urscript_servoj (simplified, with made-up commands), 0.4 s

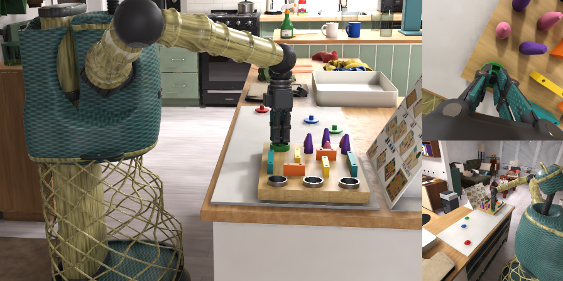R joints 138 59 39 120 -74 -72 35, 619 -333 84, 0 0 -100, 23 -97 0, 15. Torso joints 506. Base. Camera 578 -1916 562, -10 95 -30, 100 10 -2
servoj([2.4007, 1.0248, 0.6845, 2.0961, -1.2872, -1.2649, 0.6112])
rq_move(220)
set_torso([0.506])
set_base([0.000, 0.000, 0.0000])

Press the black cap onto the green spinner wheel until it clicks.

servoj([2.3870, 1.0278, 0.6881, 2.0962, -1.2941, -1.2616, 0.6133])
rq_move(255)
set_torso([0.504])
set_base([0.000, 0.000, 0.0004])
